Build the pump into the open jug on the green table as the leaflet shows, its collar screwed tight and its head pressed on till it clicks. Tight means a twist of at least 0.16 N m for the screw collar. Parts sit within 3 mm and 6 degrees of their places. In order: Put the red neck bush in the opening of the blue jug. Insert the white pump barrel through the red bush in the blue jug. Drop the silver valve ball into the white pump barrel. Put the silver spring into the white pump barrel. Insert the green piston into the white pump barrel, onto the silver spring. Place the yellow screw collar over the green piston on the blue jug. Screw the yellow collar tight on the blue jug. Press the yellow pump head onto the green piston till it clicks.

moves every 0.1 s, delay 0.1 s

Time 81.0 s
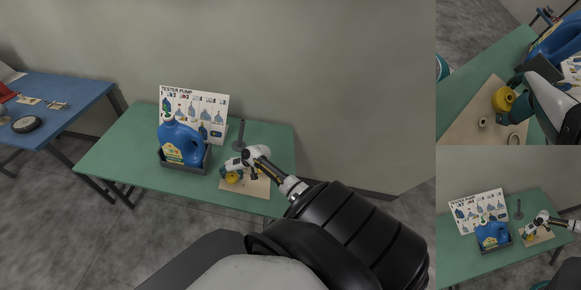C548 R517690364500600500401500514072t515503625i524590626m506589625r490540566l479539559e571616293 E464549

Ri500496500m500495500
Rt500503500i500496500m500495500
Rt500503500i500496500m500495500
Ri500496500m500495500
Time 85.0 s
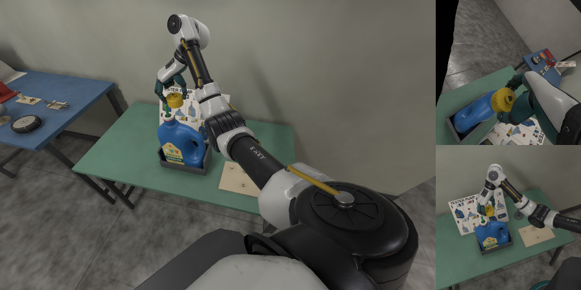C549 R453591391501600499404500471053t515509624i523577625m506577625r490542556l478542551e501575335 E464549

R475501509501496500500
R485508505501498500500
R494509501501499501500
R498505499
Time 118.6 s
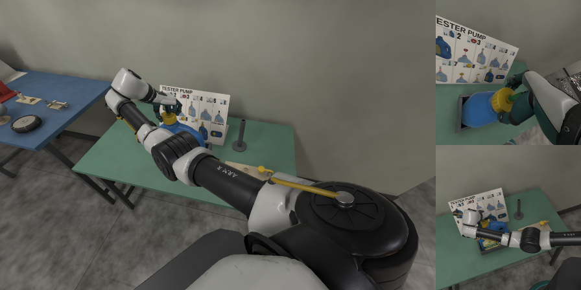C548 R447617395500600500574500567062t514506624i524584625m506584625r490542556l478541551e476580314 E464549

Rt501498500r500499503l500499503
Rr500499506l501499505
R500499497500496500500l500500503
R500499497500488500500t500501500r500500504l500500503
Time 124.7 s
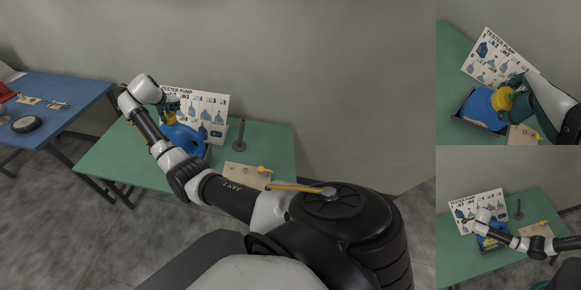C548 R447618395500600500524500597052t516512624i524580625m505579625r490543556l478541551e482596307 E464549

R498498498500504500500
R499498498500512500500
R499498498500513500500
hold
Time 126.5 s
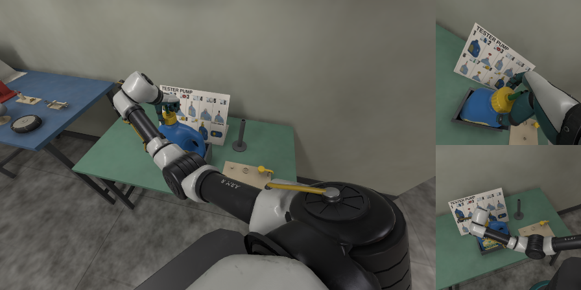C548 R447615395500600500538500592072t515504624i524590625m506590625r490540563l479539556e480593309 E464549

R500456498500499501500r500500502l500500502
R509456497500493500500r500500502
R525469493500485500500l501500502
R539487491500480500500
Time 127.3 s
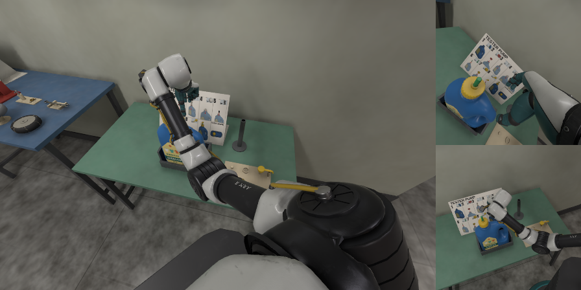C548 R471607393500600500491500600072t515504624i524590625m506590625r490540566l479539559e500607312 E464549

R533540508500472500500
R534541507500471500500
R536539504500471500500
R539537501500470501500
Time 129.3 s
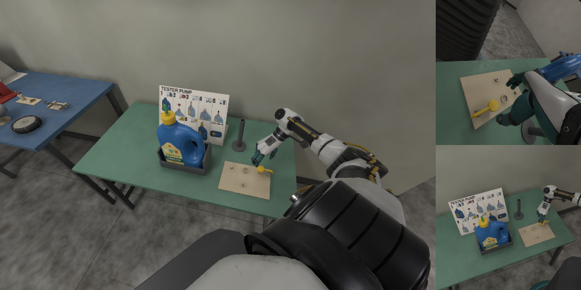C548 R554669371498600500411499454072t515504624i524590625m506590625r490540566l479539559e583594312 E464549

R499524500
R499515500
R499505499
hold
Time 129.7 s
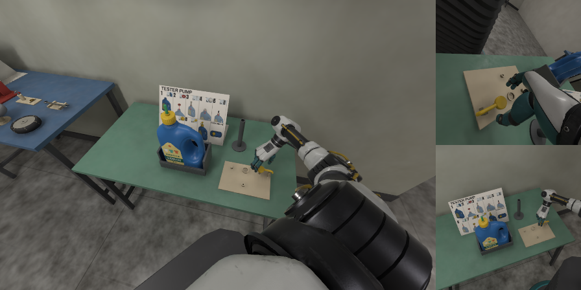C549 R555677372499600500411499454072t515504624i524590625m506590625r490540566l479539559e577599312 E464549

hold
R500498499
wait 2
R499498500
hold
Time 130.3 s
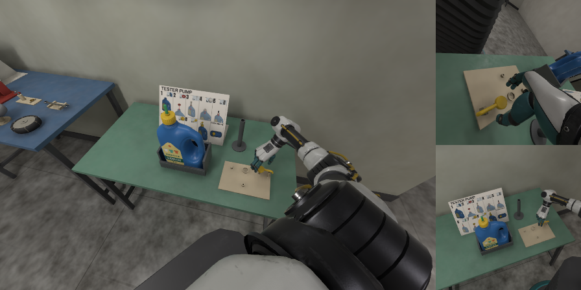C548 R555677372499600500411499454072t515504624i524590625m506590625r490540566l479539559e577599313 E464549

hold
hold
R499506500t500506500i500495500m500495500
R499514502
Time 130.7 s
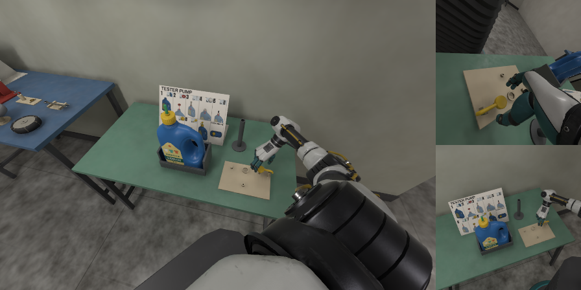C548 R555677372499600500411499454071t515504624i524590625m506590625r490540566l479539559e575600313 E464549

R498515502i500495500m500495500
R498512500500500499500t500504500i500495500m500495500
R498506498i500499500m500498500r500500499
Rt500509500i500496500m500496500r500500498l500500499
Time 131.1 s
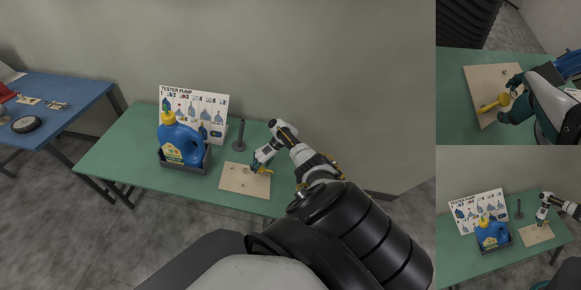C549 R554684373500600500411499454058t515510624i524583625m506583625r490540566l479539559e568603315 E464549

Rt500502500i500498500m500498500r500500499l499500500
Rt500508499i500494499m500495499r500501498l500500499
Rt500503500i500495500m500495500r500500501l500500501
Rt500503500i500495500m500495500
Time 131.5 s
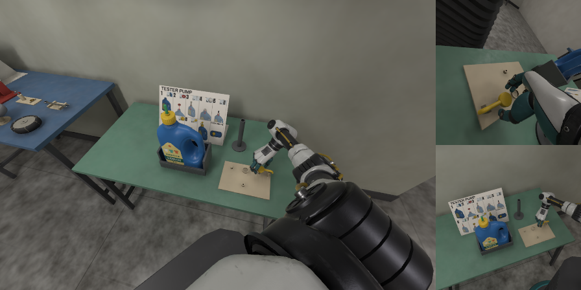C548 R554684373500600500411500454047t515517624i524579625m506579625r490540565l479539559e568603315 E464549

Rt500503500i500496500m500496500
Rt500503500i500495500m500495500
Rt500503500i500496500m500495500
Rt500503500i500496500m500495500
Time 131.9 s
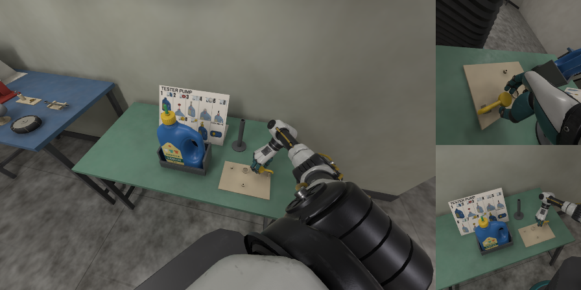C548 R554684373500600500411500454037t515521624i524573625m506573625r490540566l479539560e568603315 E464549

Rt500503500i500496500m500495500
Rt500503500i500496500m500495500
Rt500504500i500496500m500495500
Rt500499500i500501500m500498500
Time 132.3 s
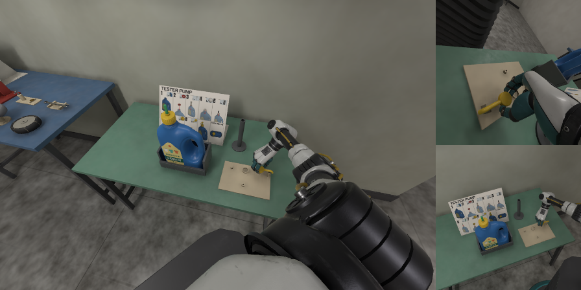C548 R554684373500600500411500454030t515523624i524569625m506567625r490540566l479539560e568603315 E464549

Rt501510498i499496499m500496498r500500499l500500499
Rt502521494i499491497m500492496r500500497l501500497
Rt502521494i499490497
Rt501518495i499491498r500500497l501501497
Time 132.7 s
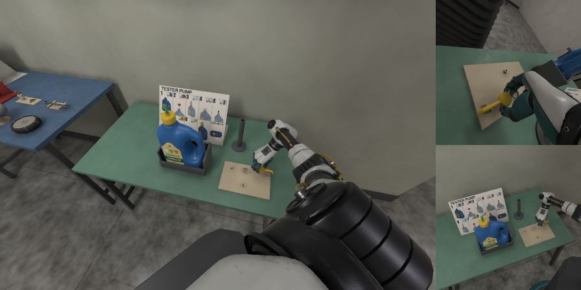C548 R554684373500600500411500454027t516525624i524568625m506566625r491540564l479539558e568603315 E464549

Rt501519495i499490498m500491497r500500497l501501497
hold
R499496499r500500497l500500498
R499487499
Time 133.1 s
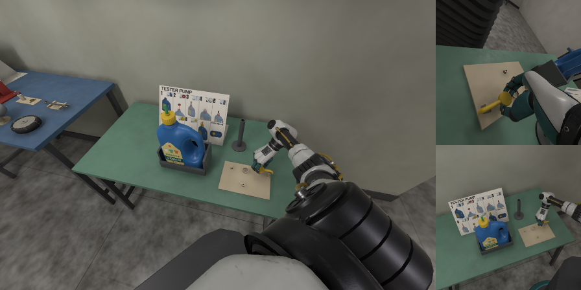C548 R554684373500600500411500454027t515525624i524568625m507566625r491540561l480540555e568603315 E464549

R499476499m499491497r499500497l500500498
R495464501501504500500
R487457505500508500500t502520494i498489497r500501498l500501498
R473462512500511500500t502521494m500490496
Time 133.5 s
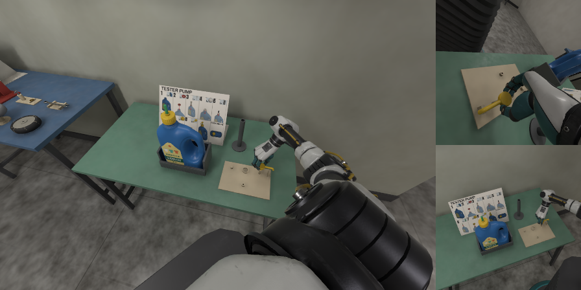C549 R553673374500600501409501458027t515525624i524568625m506566625r490540558l479540552e580596312 E464549

R461471518500513501500t502524493i498487497m500489496l500501499
R455475522500515501500t502526492i498486496m500488495r499501499l500501499
R454476523500516500500
R452477524500517500500r499502499
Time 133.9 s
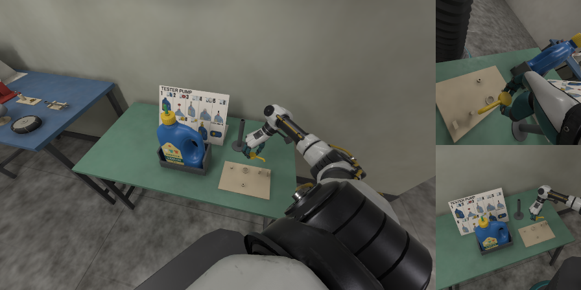C548 R536660382500600500403500477027t515525624i524568625m506566625r490541556l478541551e575598315 E464549

R453477523500517500500t503527491
R454475521500517500500
R455473519501518500500
R455471516501519500500
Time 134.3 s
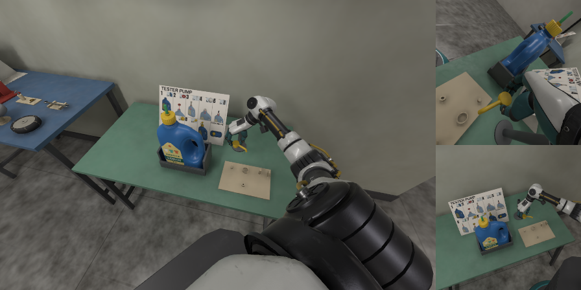C549 R518652391500600499400500499026t515525624i524568625m506566625r490542556l478542551e565602318 E464549

R455468514501519500500
R456466511500519500500
R458464508500519500500
R461460505501518500500
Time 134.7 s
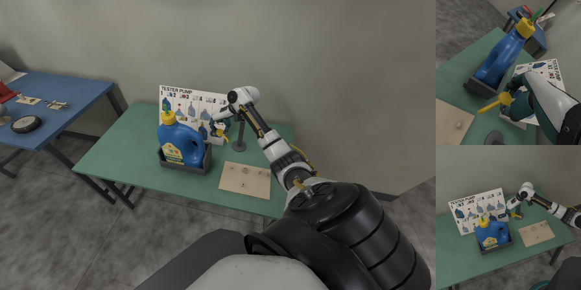C549 R497637397500600499405500531026t515525624i524568625m506566625r490543556l478542551e547607321 E464549

R463456501501518500500
R465454496500519500500
R468454493500518500500
R468452492500518500500
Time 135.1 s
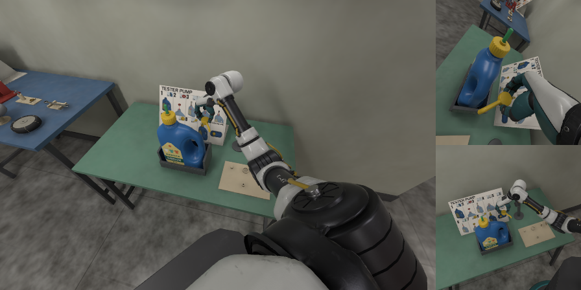C549 R481619398500600500417500556026t515525624i524568625m506566625r490543556l478542551e530607322 E464549

R468452492500518499500
R469453492500516499500
R468453492500515500500
R465461493500514499500
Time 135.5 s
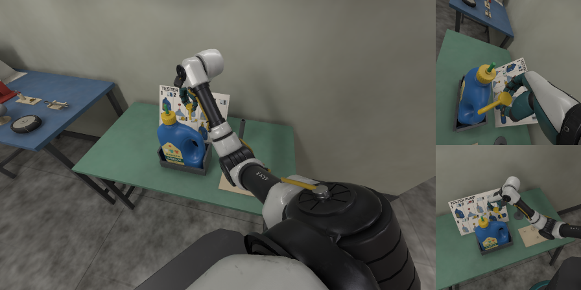C548 R468599395500600500434500575026t515525624i524568625m506566625r490543556l478542551e506600323 E464549

R462472495500513499500
R463488497501511499500
R468502500501508500500
R476509501500506500500
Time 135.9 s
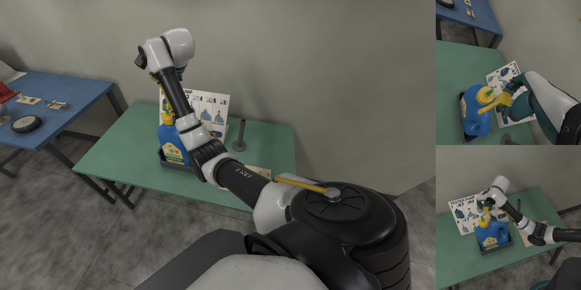C548 R453590394500600500449500586026t515525624i524568625m506566625r490543556l478542551e490592318 E464549

R484509502500505500500
R491505500
hold
hold
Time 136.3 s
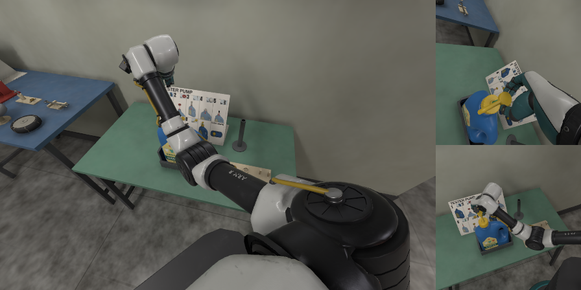C548 R446594394500600500454500589026t515525624i524568625m506566625r490543556l478542551e487592316 E464549

hold
hold
R500499499
R501501499
R502502500
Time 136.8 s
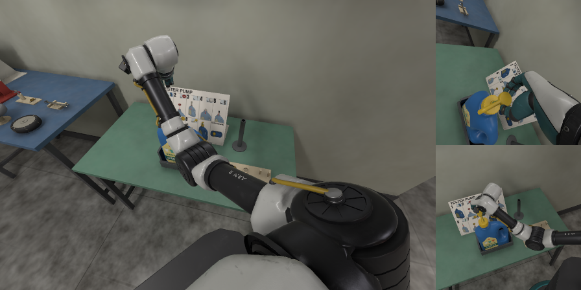C548 R447594395500600500454500589026t515525624i524568625m506566625r490543556l478542551e487592316 E464549

R501503500
R500504499
R500504498
R500502498
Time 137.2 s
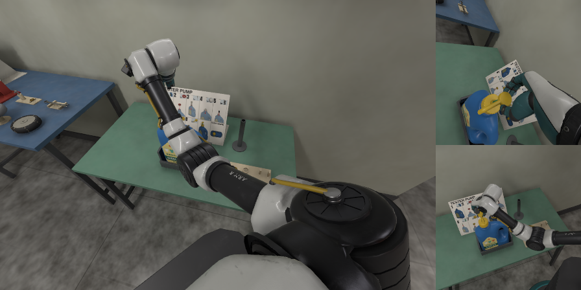C548 R447597395500600500454500589026t515525624i524568625m506566625r490543556l478542551e488593316 E464549

R500502499
R500504499
R500505499
R500506499
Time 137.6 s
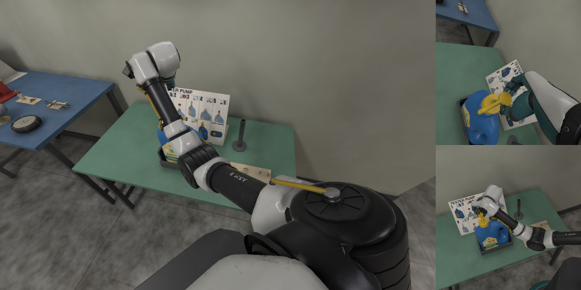C548 R447598395500600500454500589026t515525624i524568625m506566625r490543556l478542551e488594316 E464549

R500506499
R500507499
R500509499
R500510498
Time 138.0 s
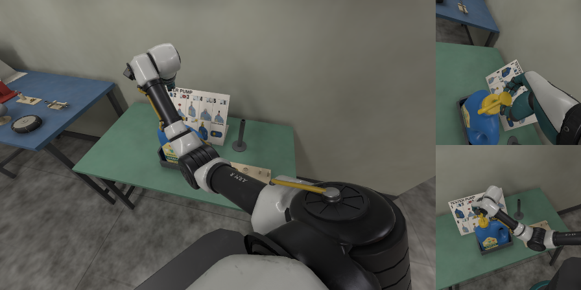C548 R447599396499600501454499589026t515525624i524567625m506566625r490543556l478542551e488594316 E464549

R500510498
hold
hold
hold
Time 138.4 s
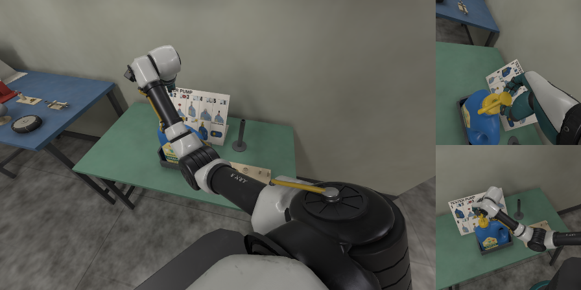C548 R447599396499600500454499589026t515525624i524567625m506565624r490543556l478542551e488595316 E464549

R500506499t504527491i498486496m499489496
hold
Rt503521494i498489497m500491497
R500503499t501507498i499496499m500497499
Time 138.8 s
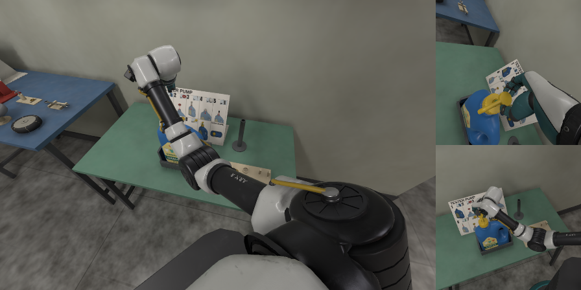C548 R447599396499600500454499589026t515525624i524567625m506565625r490543556l478542551e488595316 E464549

R500500498t500499500i500501500m501501500
R499499498t500497500i500503500m500503500
R499497498t500496500i500505500m500505500
R500489498t500484500i500517500m500519500r500500503l500499504
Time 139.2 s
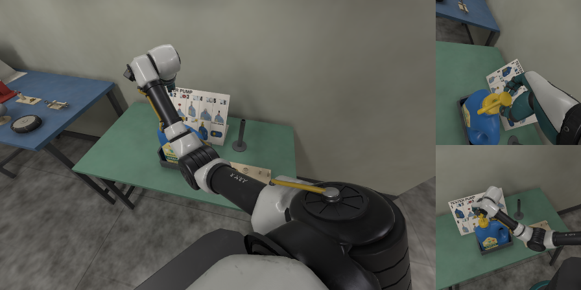C548 R447599395500600499454500589033t515522624i524571625m506569625r490543556l478542551e488595315 E464549

R502477497i500515500r500499504l500499503
R510469494t500490500i500510500m500511500r500498507l501498506
R519466490t500498500r500499504l500499503
R528476487r500501503l500500503
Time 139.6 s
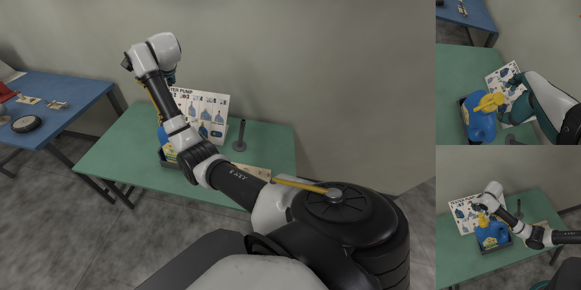C548 R451588393500600500454500589062t515508624i524585625m506585625r490541562l478539556e488591318 E464549

R533487486r500500502l500500502
R527494488r500500502
R518495491
R509498495r500500501l501500501
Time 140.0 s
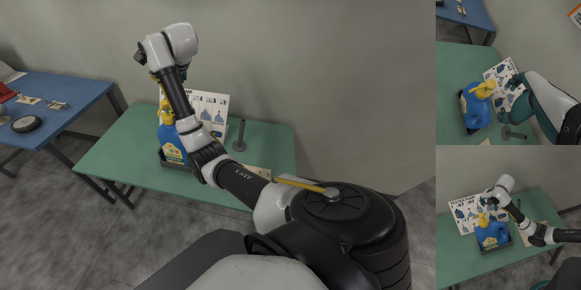C548 R462585389500600500454500589062t515508624i524585625m506585625r490541564l478539558e494595320 E464549

R502498497r500499501
hold
Rr500499501
hold
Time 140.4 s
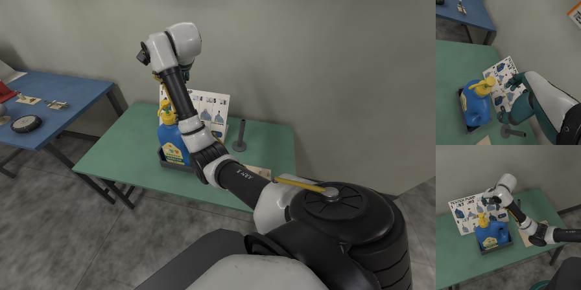C548 R463585389500600500454500589062t515508624i524585625m506585625r490540565l479539559e495595320 E464549

hold
hold
hold
hold
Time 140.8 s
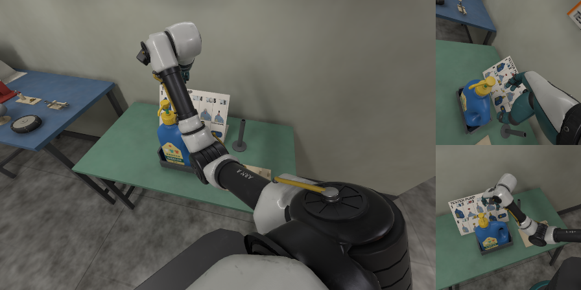C548 R463585389500600500454500589062t515508624i524585625m506585625r490540566l479539559e494595320 E464549

hold
hold
hold
hold
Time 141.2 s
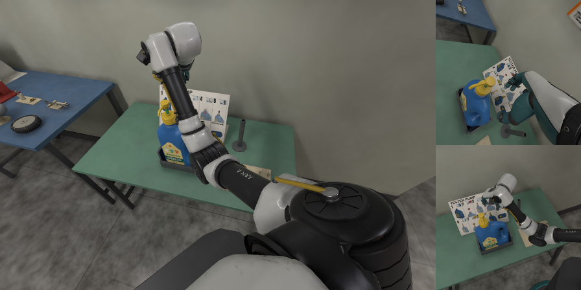C548 R463585389500600500454500589062t515508624i524585625m506585625r490540566l479539559e495595320 E464549

done
